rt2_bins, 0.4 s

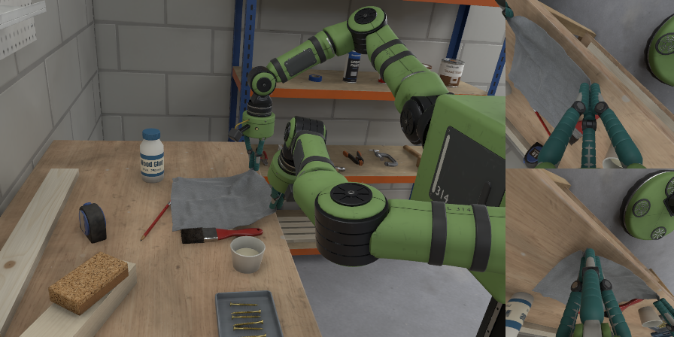R 358 -507 51, 0 0 -100, -97 26 0, 4. L 344 -296 56, 7 -45 -89, -90 36 -25, 4. Camera 558 530 538, -17 -89 -43, -99 15 7

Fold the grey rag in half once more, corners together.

0 125 128 137 128 124 128 252 125 128 137 126 129 130 255
